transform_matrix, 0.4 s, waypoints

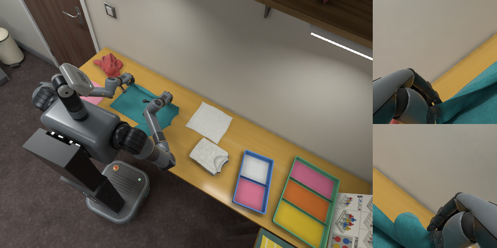R 580 -139 908, 37 -4 -93, 92 -9 37, 0, tips 16 47 120, 24 56 125, 6 57 124, -13 50 121. L 624 173 866, 36 -3 -93, -93 9 -37, 0, tips 18 -47 120, 25 -61 125, 6 -58 124, -13 -53 121. Base. Camera -229 -500 2115, 50 11 -86, 40 -91 11
right matrix: 0.097 0.925 0.368 0.580 0.995 -0.089 -0.038 -0.139 -0.003 0.370 -0.929 0.908; gripper: 0.000; thumb: 0.016 0.047 0.120; index: 0.024 0.056 0.125; middle: 0.006 0.057 0.124; ring: -0.013 0.050 0.121
left matrix: -0.094 -0.926 0.364 0.624 -0.996 0.088 -0.034 0.173 -0.001 -0.366 -0.931 0.866; gripper: 0.000; thumb: 0.018 -0.047 0.120; index: 0.025 -0.061 0.125; middle: 0.006 -0.058 0.124; ring: -0.013 -0.053 0.121
base: 0.000 0.000 0.000

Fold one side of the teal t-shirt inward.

right matrix: 0.096 0.887 0.452 0.540 0.995 -0.084 -0.048 -0.135 -0.004 0.454 -0.891 0.885; thumb: 0.021 0.072 0.105; index: 0.022 0.034 0.115; middle: 0.006 0.047 0.119
left matrix: -0.092 -0.890 0.446 0.615 -0.996 0.083 -0.042 0.174 0.000 -0.448 -0.894 0.863; thumb: 0.022 -0.071 0.106; index: 0.023 -0.037 0.115; middle: 0.006 -0.048 0.119
